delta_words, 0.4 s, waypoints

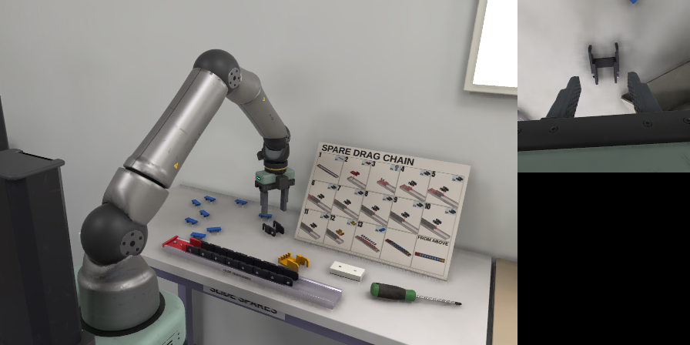R 58 525 1197, 0 100 0, 85 0 53, 57. Base. Camera 603, 1 32 95, 100 -2 0

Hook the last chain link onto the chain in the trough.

R right 1 down 54 away 2 close 3 B500500500
